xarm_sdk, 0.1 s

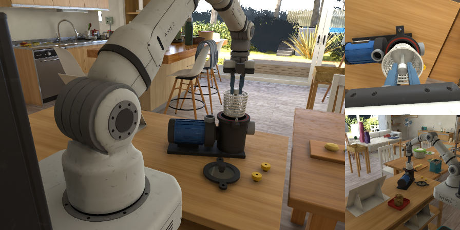R 717 -82 263, -1 0 -100, 36 -93 0, 20. Base. Camera -240 -296 528, 83 43 -36, 46 -89 1
arm.set_servo_cartesian([717.4, -81.7, 263.5, -180.0, 0.3, 20.9])
arm.set_gripper_position(157)
base.move(0.0, 0.0, 0.0)

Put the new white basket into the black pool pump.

arm.set_servo_cartesian([715.7, -80.1, 230.5, -180.0, 0.3, 20.9])
arm.set_gripper_position(1)
base.move(0.2, 0.0, 0.0)
